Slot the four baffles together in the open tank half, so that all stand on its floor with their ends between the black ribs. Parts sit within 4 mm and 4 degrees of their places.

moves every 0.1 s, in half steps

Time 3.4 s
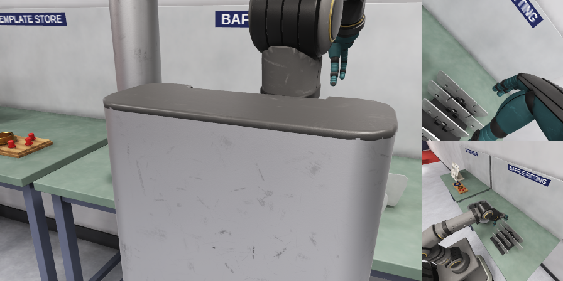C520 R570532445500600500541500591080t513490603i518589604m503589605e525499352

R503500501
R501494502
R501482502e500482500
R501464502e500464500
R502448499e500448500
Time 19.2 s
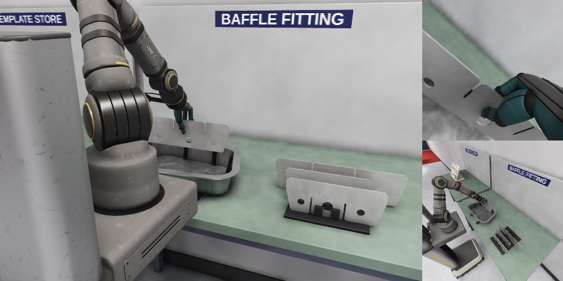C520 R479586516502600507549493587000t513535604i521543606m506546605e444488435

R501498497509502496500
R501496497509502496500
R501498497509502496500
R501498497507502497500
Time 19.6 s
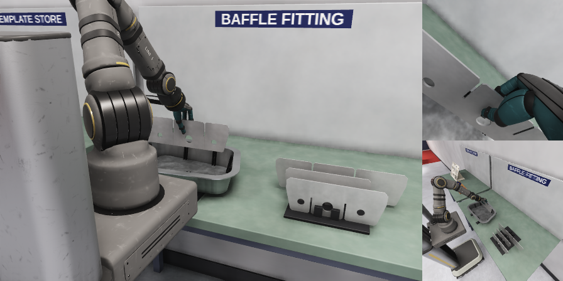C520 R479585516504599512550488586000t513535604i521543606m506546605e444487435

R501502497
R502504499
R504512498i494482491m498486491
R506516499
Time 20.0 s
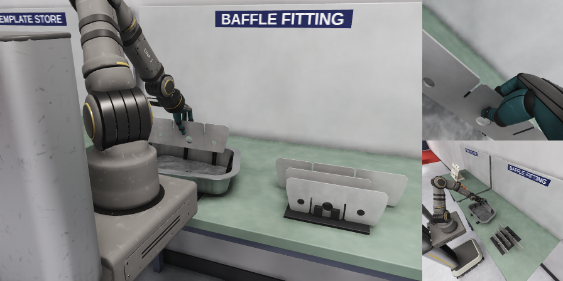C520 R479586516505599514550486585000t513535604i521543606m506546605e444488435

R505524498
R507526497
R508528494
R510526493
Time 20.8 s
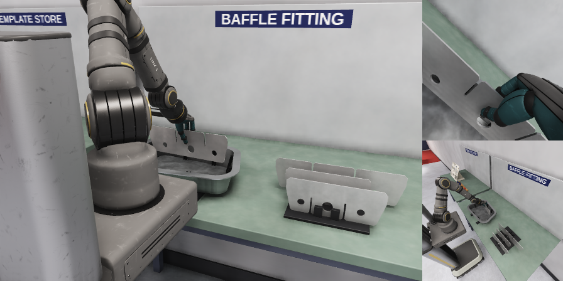C520 R481594514505599514550486585000t514535604i520544606m507545604e448490439

R499488503
R495476504501500502500
R492460506
R491454504
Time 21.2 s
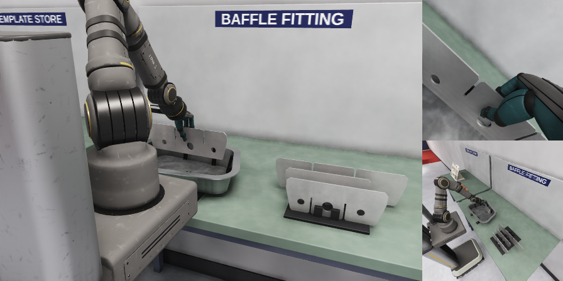C520 R480590515505599514550486585000t514535604i520544606m507544604e447488437

R495462504
R499476503
Rm497487493
hold
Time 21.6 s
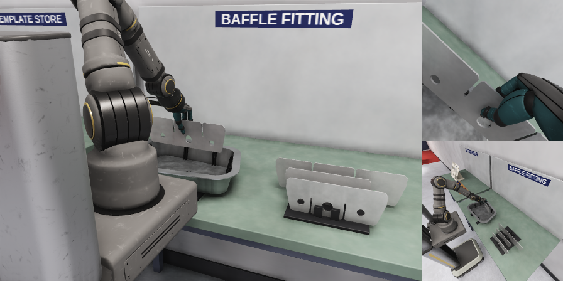C520 R479585516505599514550486585000t514535604i520544606m507544604e445487434

R502498499
hold
hold
hold
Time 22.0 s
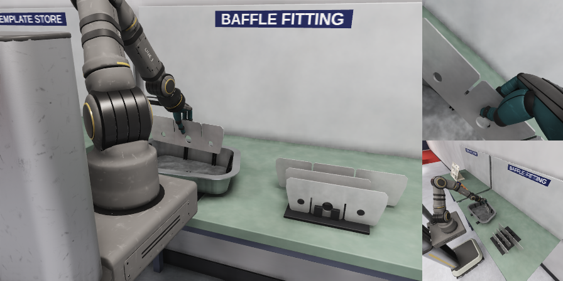C520 R479585516505599514550486585000t515535604i520544606m507544604e445487434

hold
R502500499
Rt505528485m497488493
hold
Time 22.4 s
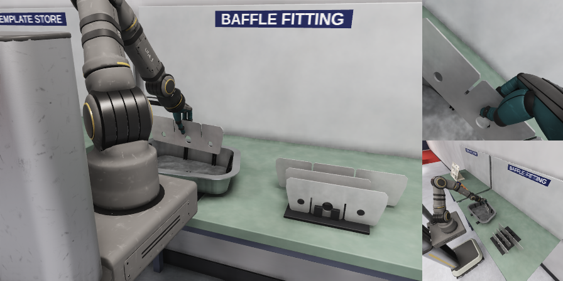C520 R479586516505599514550486585000t515535604i520544606m506544604e445487434

R504498498
Rm499490494
hold
Rm501492496
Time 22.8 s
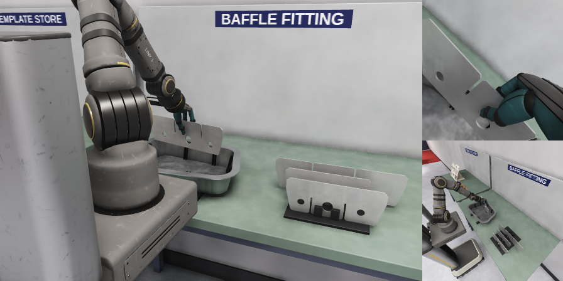C520 R479586515505599514550486585000t515534604i520544606m501543604e445487434

R502500499500496500500t505528485m503494497
R503500501500490500500
R504500500501482502500t504527485m501492495
R504498500502478504500
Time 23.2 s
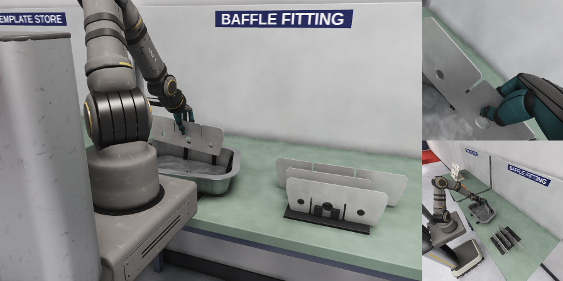C520 R479586515504599514546486588000t515535604i520545606m504544604e449486434

R504496500500474504500
R503496501500474504500
R503496501500478504500t503527485m502492496
R502496499502484504500
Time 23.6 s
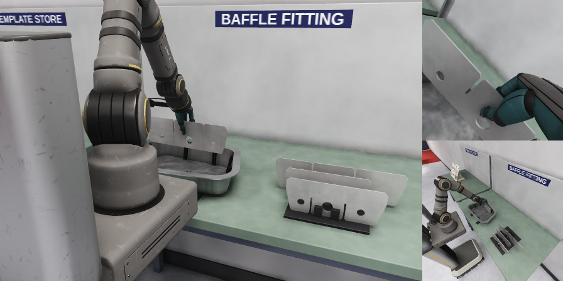C520 R479586516500599514533487594000t515535604i520545606m503543604e461484433

hold
Rt502527485m499490494
hold
hold
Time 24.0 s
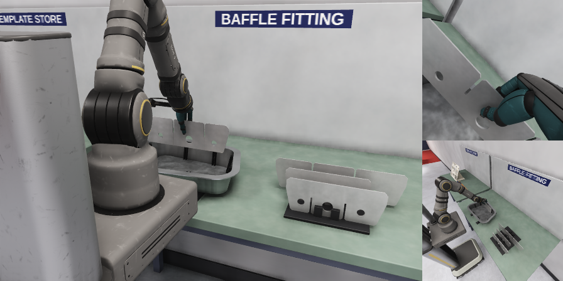C520 R479586516498599515529486595000t515535604i520544606m506544604e464484432

R502500499500498500500
R502504499501496497500
R504510498
R504518498
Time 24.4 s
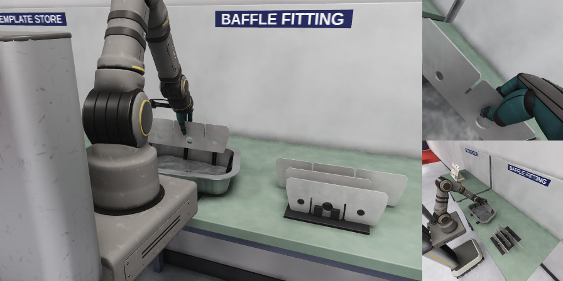C520 R480586516499599515528485595000t515535604i520544606m506544604e465485433

R505524498
R507528497
R508528494
R508526492t501527485m499491495
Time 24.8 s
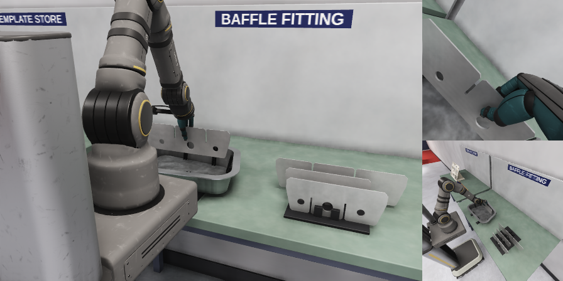C520 R480591515499599515527485595000t515535604i520544606m506544604e466486436

R506516493
hold
R504500498
hold
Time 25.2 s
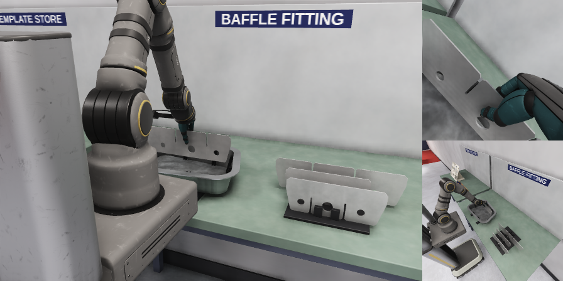C520 R481594514499599515528485595000t515535604i520544606m507544604e467487437

hold
R504506500498500501500
R508512499497498503500
R508512499
R508508499
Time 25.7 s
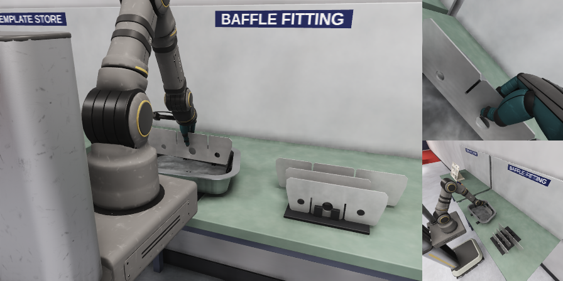C520 R482595514498599514527487595000t515535604i520544606m507544604e469488438

R505504502
R506504504
R504502505
R503502503
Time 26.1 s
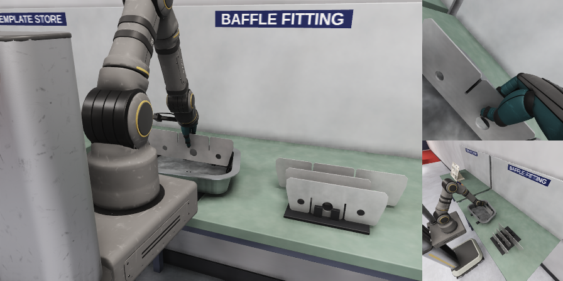C520 R483597515498599514527487595000t515534604i520544606m507543604e470489439

R503504503
R505510502
R504514500
R504514498
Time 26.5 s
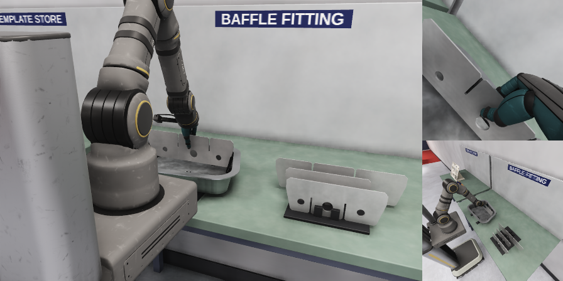C520 R483598515498599514527487595000t514534604i520544606m507543604e470490440

hold
hold
hold
R502508499504500498500
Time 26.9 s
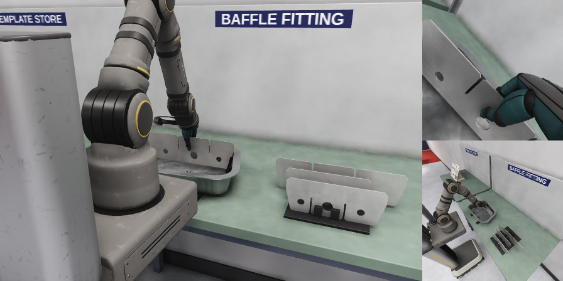C520 R483599514498599514527487595000t514534604i520544606m507543604e470490441

R499514498506500499500t501527485i495482491m497491495
R499518498
R500516500t500521490i496486494m498492496
Rt500508498i498495499m500497499
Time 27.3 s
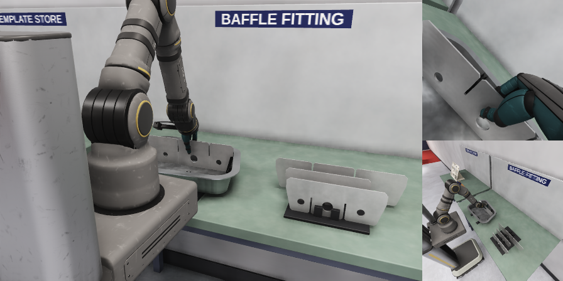C520 R483602514498599517527484595000t515533604i523544606m506543604e471492443

Rt500499500i498500500m501501500
Ri497502500m501502500
R502502499t500499499i499503500m501502499
Rt500499499i500504500m501503499
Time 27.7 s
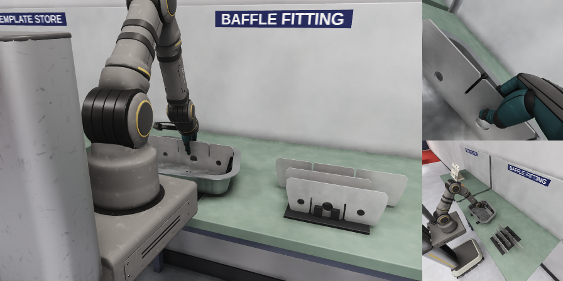C520 R483602514498599517527484595002t515531604i520547606m507545604e471492443

Rt499495499i499507499m501506500
Rt498488500i499511499m500511501
Rt498490501i501510500
Rt499494501i500506500m499506501
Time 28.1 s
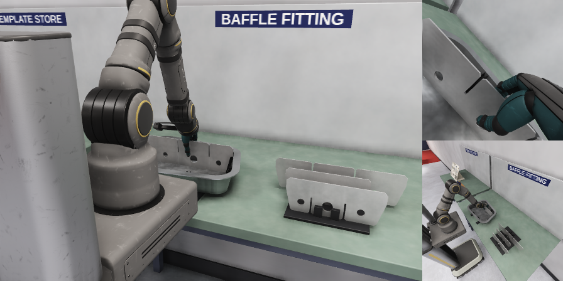C520 R483602514498599517527484595022t513521604i520557606m507556605e471492443

Rt499499500m498503500
hold
Rm499501500
Ri501499500
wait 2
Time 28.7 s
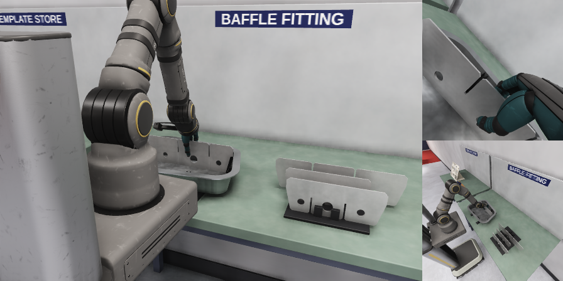C520 R483602514498599517527484595023t513522604i520557605m506558605e471492443

R500482500
R500460500
R500430500
R505410498
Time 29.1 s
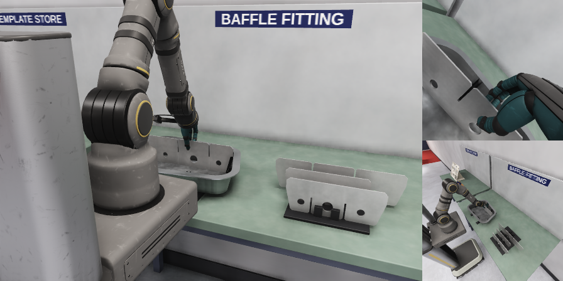C520 R483595514498599517527484595023t513521604i520557605m506558605e470489439

R520396491
R540398482498502501500
R566424471496502500500
R590458460
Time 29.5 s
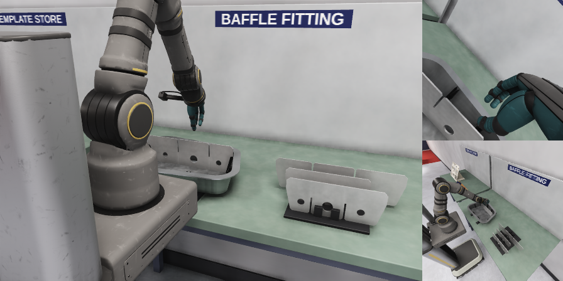C520 R490579511498599516528486595023t513521604i520557605m506558605e471482425

R606486453493502499500
R614498452494504501500
R618502450494504501500
R620502449496504500500
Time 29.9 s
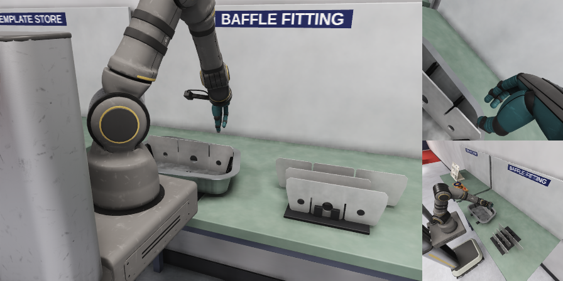C520 R510578502499599512529489595023t513521604i520557605m506558605e486483415

R621502447496504500500
R621502447496504500500
R621502447496504500500
R619504448496504500500
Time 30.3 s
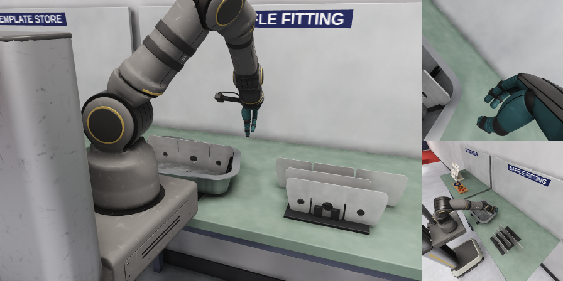C520 R531579493499600509531492595023t513521604i520557605m506558605e502492402

R618504446496504500500e561564434
R616504447496504500500e554566444
R619504448494506501500e544566452
R617504448
